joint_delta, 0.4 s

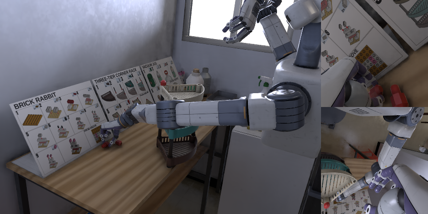R joints 140 20 -69 105 122 -88 -51, 317 25 558, 79 -2 -61, -47 62 -63, 30, tips 15 24 124, 24 69 125, 6 70 125, -10 40 66, -22 39 60. L joints 76 9 -104 46 39 -50 68, 779 128 20, 15 22 -96, -98 -8 -17, 10, tips 15 -27 124, 15 -61 125, 7 -44 66, -10 -41 58, -21 -40 53. Torso joints 730. Camera 32 1022 659, 44 -82 -36, -87 -49 6

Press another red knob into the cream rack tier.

R500500500500500500500501t500500500m500501500r500500500l500500500 L536517499550520463500490t501493498i501507498m500500497r499498498l500499499
